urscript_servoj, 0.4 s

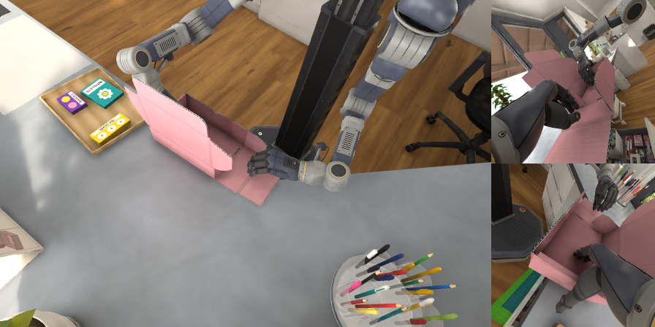R joints 49 43 -60 77 69 -98 -82, 449 -218 774, -1 -10 -100, -14 99 -10, 96, tips 15 -14 122, 21 106 124, 4 107 126, -13 107 121, -28 104 102. L joints 18 -10 -1 97 81 -78 -93, 394 74 789, 35 -59 -72, -32 65 -69, 4, tips 15 -38 124, 21 -57 125, 4 -56 125, -12 -57 122, -28 -59 109. Torso joints 531. Base. Camera 807 282 1554, -45 -26 -86, -65 75 11
servoj([0.8544, 0.7480, -1.0484, 1.3451, 1.1973, -1.7181, -1.4378]) # right
rq_move(0) # right
set_thumb([0.015, -0.014, 0.122]) # right
set_index([0.021, 0.106, 0.124]) # right
set_middle([0.004, 0.107, 0.126]) # right
set_ring([-0.013, 0.107, 0.121]) # right
set_little([-0.028, 0.104, 0.102]) # right
servoj([0.3178, -0.1726, -0.0129, 1.6868, 1.4108, -1.3699, -1.6312]) # left
rq_move(245) # left
set_thumb([0.015, -0.038, 0.124]) # left
set_index([0.021, -0.057, 0.125]) # left
set_middle([0.004, -0.056, 0.125]) # left
set_ring([-0.012, -0.057, 0.122]) # left
set_little([-0.028, -0.059, 0.109]) # left
set_torso([0.531])
set_base([0.000, 0.000, 0.0000])

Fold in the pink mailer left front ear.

servoj([0.8398, 0.7476, -1.0743, 1.3371, 1.1561, -1.7075, -1.4183]) # right
rq_move(11) # right
set_thumb([0.015, -0.011, 0.123]) # right
set_middle([0.003, 0.105, 0.127]) # right
servoj([0.3796, -0.3708, 0.0923, 1.8618, 1.4269, -1.4643, -1.7213]) # left
rq_move(243) # left
set_thumb([0.015, -0.037, 0.125]) # left
set_index([0.021, -0.056, 0.125]) # left
set_ring([-0.012, -0.057, 0.121]) # left
set_little([-0.028, -0.060, 0.109]) # left
set_torso([0.530])
set_base([0.000, 0.000, 0.0002])
